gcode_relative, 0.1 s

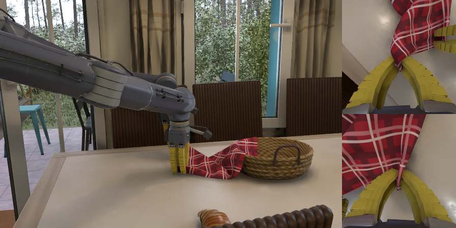R 656 128 776, 0 0 -100, -37 -93 0, 1. L 665 274 809, 12 -21 -97, -38 -91 15, 0. Camera 503 -939 1225, 11 97 -22, 99 -12 -2

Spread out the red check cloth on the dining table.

T1 G91 G1 X1.0 Y-2.4 Z11.2 A-0.1 B0.0 C0.6 S0.6
T2 G91 G1 X0.5 Y-0.2 Z7.7 A1.2 B0.6 C-0.2 S0.0
